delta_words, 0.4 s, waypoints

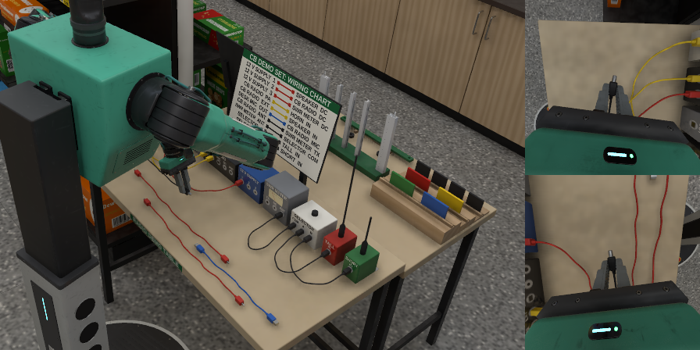R -167 1261 1566, 26 94 -22, -65 0 -76, 14. L -375 1260 1816, -17 94 30, 87 0 50, 14. Base. Camera 1335, 4 60 80, 100 -7 0

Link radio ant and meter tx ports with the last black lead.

R right 80 up 29 near 25 ccw 26 close 14 L right 95 up 28 near 46 cw 26 close 14 B500500500
